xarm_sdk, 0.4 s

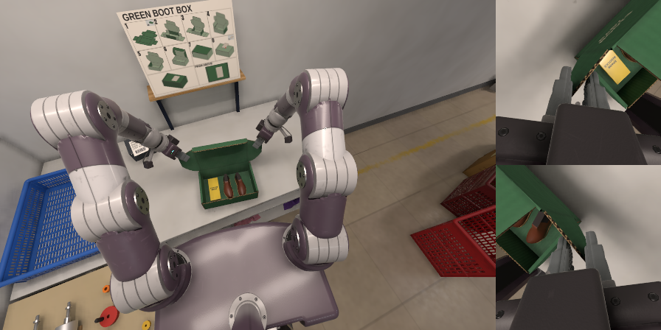R 512 -159 205, 11 38 -92, 81 -57 -14, 19. L 502 166 206, 13 -37 -92, -78 -61 13, 18. Base. Head -11 57. Camera 12 -14 835, 53 -11 -84, -20 -98 0
right.set_servo_cartesian([511.5, -159.0, 204.9, -171.6, -21.8, 52.0])
right.set_gripper_position(173)
left.set_servo_cartesian([502.3, 165.8, 206.1, 171.7, -21.7, -49.2])
left.set_gripper_position(166)
base.move(0.0, 0.0, 0.0)
head.move(-11.4, 57.2)

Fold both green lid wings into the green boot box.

right.set_servo_cartesian([484.3, -137.6, 208.0, -156.5, -18.6, 9.7])
right.set_gripper_position(161)
left.set_servo_cartesian([477.0, 142.7, 209.6, 156.7, -18.7, -7.1])
left.set_gripper_position(158)
